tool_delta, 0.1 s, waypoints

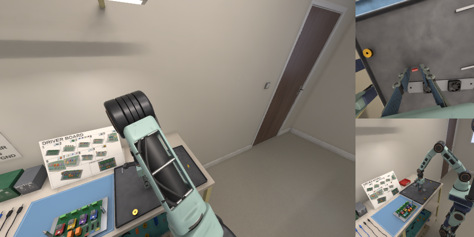R -195 702 431, 1 100 0, -44 0 90, 35. Base. Camera 742, 0 51 86, 100 0 0

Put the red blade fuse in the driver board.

R500500505499501502500 B500500500
